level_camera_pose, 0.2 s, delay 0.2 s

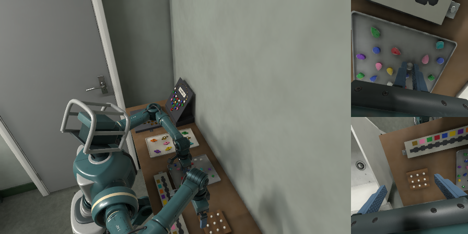R 43 888 504, 0 100 0, -31 0 95, 110. L -4 1097 875, 0 100 0, -36 0 93, 14. Base. Camera 1124, -3 63 78, 100 5 0
R511722376500600500469500595110 L499774469500600500464500593014 B500500500

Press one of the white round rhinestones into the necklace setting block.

L495766480500600500444500583000
